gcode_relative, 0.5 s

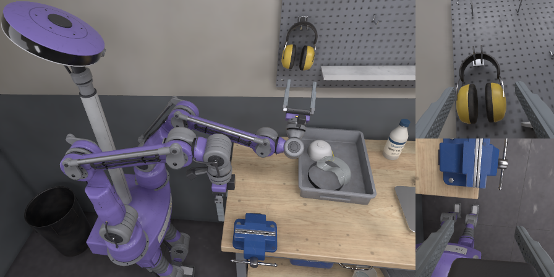R 380 -177 317, 0 0 -100, 0 -100 0, 80. L 628 252 482, 10 80 60, 99 -9 -5, 79. Camera 485 -720 1109, -17 72 -68, 99 15 -9

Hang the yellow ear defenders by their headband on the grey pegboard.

T1 G91 G1 X0.0 Y-0.1 Z0.0
T2 G91 G1 X-0.2 Y-1.4 Z0.4
